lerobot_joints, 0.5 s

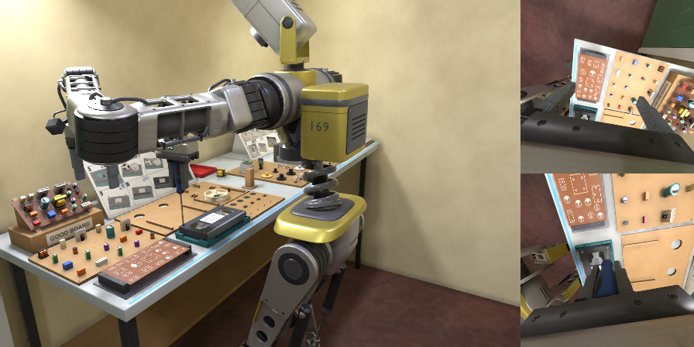R joints 83 -12 -88 86 -97 93 4, 316 147 963, 0 0 -100, 100 7 0, 25. L joints 70 86 -58 119 95 -101 -58, 335 383 1043, 0 0 -100, 100 -1 0, 110. Torso joints 442. Base. Camera -421 881 1304, 52 -80 -30, -84 -54 -2
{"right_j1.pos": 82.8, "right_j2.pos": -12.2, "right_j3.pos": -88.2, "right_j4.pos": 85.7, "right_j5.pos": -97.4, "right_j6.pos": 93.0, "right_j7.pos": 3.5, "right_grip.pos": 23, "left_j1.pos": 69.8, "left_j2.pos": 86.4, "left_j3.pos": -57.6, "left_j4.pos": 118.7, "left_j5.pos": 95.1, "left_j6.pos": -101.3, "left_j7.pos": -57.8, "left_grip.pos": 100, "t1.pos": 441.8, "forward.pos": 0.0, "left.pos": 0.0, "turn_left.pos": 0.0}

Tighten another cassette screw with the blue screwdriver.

{"right_j1.pos": 80.5, "right_j2.pos": -12.3, "right_j3.pos": -87.8, "right_j4.pos": 85.2, "right_j5.pos": -99.8, "right_j6.pos": 93.8, "right_j7.pos": 29.7, "right_grip.pos": 14, "left_j1.pos": 69.9, "left_j2.pos": 86.2, "left_j3.pos": -57.6, "left_j4.pos": 118.4, "left_j5.pos": 95.1, "left_j6.pos": -101.6, "left_j7.pos": -57.9, "left_grip.pos": 100, "t1.pos": 440.6, "forward.pos": 0.0, "left.pos": 0.0, "turn_left.pos": 0.0}
